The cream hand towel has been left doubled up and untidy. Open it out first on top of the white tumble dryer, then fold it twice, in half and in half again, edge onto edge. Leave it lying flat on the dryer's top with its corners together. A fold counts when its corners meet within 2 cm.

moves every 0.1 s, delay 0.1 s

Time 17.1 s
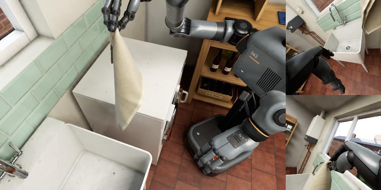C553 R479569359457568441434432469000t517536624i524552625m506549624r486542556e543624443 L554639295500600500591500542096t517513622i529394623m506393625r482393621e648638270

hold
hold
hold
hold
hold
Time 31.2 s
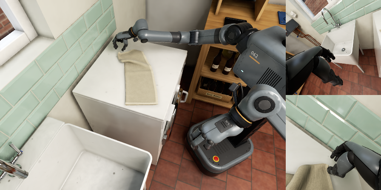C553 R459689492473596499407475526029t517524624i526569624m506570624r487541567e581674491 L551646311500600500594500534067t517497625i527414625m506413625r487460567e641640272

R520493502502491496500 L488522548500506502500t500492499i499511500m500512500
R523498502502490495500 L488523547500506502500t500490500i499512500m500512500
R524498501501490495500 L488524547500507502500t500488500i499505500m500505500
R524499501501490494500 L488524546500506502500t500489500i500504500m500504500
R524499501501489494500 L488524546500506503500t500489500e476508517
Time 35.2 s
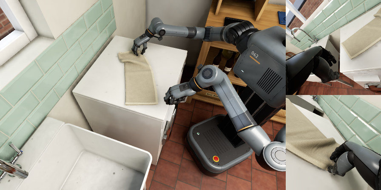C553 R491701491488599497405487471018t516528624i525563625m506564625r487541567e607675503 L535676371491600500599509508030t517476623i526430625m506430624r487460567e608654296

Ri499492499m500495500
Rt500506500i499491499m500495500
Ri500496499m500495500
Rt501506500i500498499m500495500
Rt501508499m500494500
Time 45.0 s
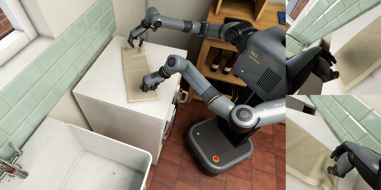C553 R486687495495600499402495483029t517524623i526569624m506569624r487540567e598668505 L506688400495600499600506508027t517475623i526431625m506431624r487460567e592651331

R491517512501500499500t500503500i500498500m500498500r500500499 L496517508500498499500e499501512
R490521515t499499500i500500501m500501500r500500501 L495521511500498499500e500502515
R491521512500500499500i500501500 L496521509e499500512
R495519508m500501500 L498518505501499500500e498497506
R498515503t500499500 L500515502e499498502
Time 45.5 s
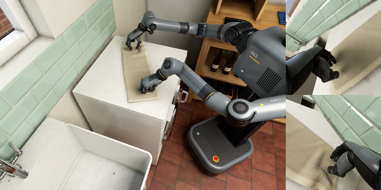C553 R482698502497600499401497483026t517526623i525569625m506569624r487540567e595668503 L504697404496600499599504511027t517475623i526431625m506431624r487460567e591651337

R500512500 L500513500e499499502
R500507499 L500508500500500500500e499498501
R501504500
hold
Lt500501501
Rt501499501i500499501 Lt500502501
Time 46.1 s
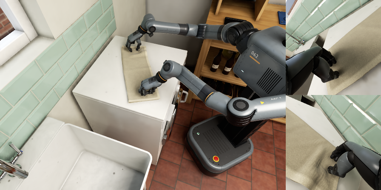C553 R482701502496600499401496483027t516526623i526569624m506569624r487540567e595670502 L504701404496600500599504511026t517474623i526431625m506431624r487460567e591650338

R500505500 L500504500
R500506500i500499500m500500501 L500505500e499497500
R500506500 L500506500
Rt501498500 Lm500500501
Lt500503500
hold
Rt501502500i500497500m500496500 Lt500499500i500503500m500503500
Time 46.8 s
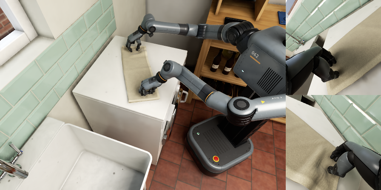C553 R481701502496600500401496483026t516525623i525568625m506568625r487540567e594670502 L504701404496600500599504511026t517474623i526431625m506431625r487460567e590649338

Rt500504500i500495500m500494500 Lt500497500i500505500m500506500
Ri499495500 Lt500496500
Rt500504500i499494500m500494500 Li499505500m500506500
Rt500504500i499494500m500494500 Lt500496500i499505500m500506500
Rt501504500i499494500m500494500 Li499506500m500506500
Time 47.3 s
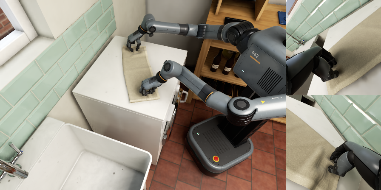C553 R482701502496600500401496483017t516528624i525562625m506561625r487540567e595670502 L504701404496600500599504511018t516472623i525436625m506438625r487460567e590649338

Rt501505500i499494500m500494500 Lt500496500i499506500m500506500
Rt501505500i499493500m500494500 Lt500496500i499506500m500506500
Rt500506500i499493500m500494500 Lt501495500i499507499m500506499
Rt500506500i499492499m500494500 Lt501495500i499507499m500506499
Rt500503499i499493498m500493499 Lt501499500i499507500m500506500
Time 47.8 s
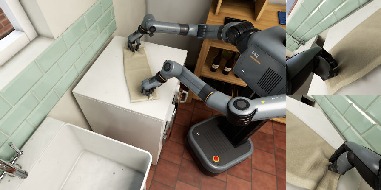C553 R482701502496600499401496483005t516532625i524553626m506553626r487540567e594670502 L504701404496600500599504511006t516468624i524445625m506446625r487460567e590649338

Rt501511497i499493498m500495497r500500499 Li499506499m500501499
Rt503523492i499488495m500490494r500500497 Lt500495499i500504499m500502499
Rt504533487i499483493m500486491 Lt501484496i499507497m500507496r500500499
Rt505534485i499483492m500485491r500500497 Lt503473491i499512495m500512494r500500497
Rr500500497 Lt504467486i499516492m500516491
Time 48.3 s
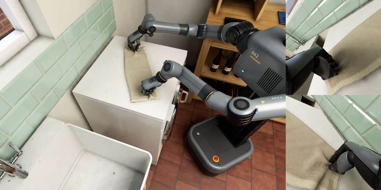C553 R482701502496600499401496483001t516533624i524550625m506551625r487540564e594670502 L504701404496600500599504511003t517467624i524448625m506448625r487460566e590649338

Rr500500497 Lr500500497
Rr500500497 Lr500500497
Rr500500497 Lr500500497
Lr500500497
Rr500501497 Li499517493r500500497
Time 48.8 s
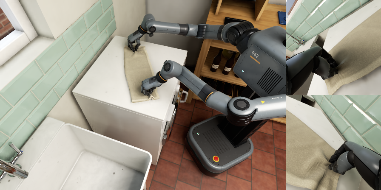C553 R482701502496600499401496483001t516534624i524551625m506551625r487540560e594670502 L504701404496600500599504511001t517465624i524447625m506449624r487460561e590649338

R500505501 L499504499
R499500500 L498499500r500499498
R498494500500500500500r500501499 L497493500500500501500t504469487m500515492
R498486499500500501500 L496485501r500499499
R498479498500500502500r500501499 L497479501499500502500i499518492r500499499
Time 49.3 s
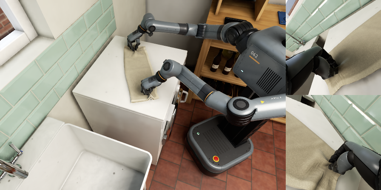C553 R481698502496600499401496483001t516534624i524551625m506551625r487542557e594669502 L503698405495600500599505511000t517465624i524447625m506449625r487459558e590647337

R498475497499500503500 L498476500499500502500t504469486m500516491r500499499
R498476498499500503500 L497476500500500502500r500499499
R498481499 L497481500500500502500
R498485499500500501500 L497486500
R499491499 L499492500
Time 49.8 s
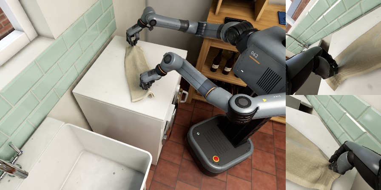C553 R479687501492600498402492483001t516534624i524551625m506551625r486543556e593666503 L502687405492600499599508511000t517465624i524447625m506449625r486457557e589643337

R500497499 L500497500
hold
hold
hold
hold
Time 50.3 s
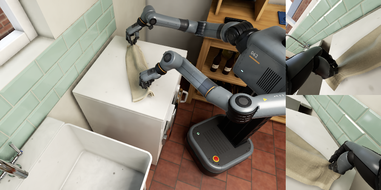C553 R479686501492600498402492483000t516534624i524551625m506551625r486543556e593666503 L501686405492600499599508511000t517465624i524447625m506449625r486457557e589643338

hold
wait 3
R501507500500500499500 L500506499500500499500e500498500
R501515501501500497500 L498512498500500498500
R500520500 L494515496500500498500t504468486
R499521499500500499500 L491517495500500498500e500501506
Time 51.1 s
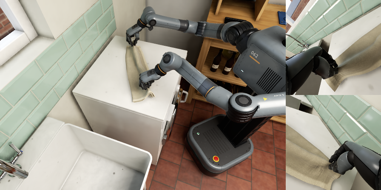C553 R480690501494600499402494483001t516534624i524551625m506551625r486543556e593666503 L501689405493600499599507511000t517465624i524447625m506449625r486457557e589643338

R499520498 L490516495e499496507
R499517498 L491513496e499493506
R499509499 L495506498i498519492e499496504
L498502499e501499500
Le500499500
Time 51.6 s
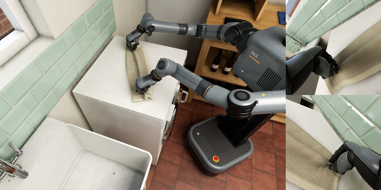C553 R479698500495600499402495483000t516534624i524551625m506551625r486543556e593669502 L497696402495600499599505511000t517465624i524447625m506449625r486457557e589641341

R500501500 Lm500516491
L500500500
hold
Lt504469487i499517493m500514492
Lt502483493i500505497m500503496r500501503
Lt500502499i501490501m500486500r500502508
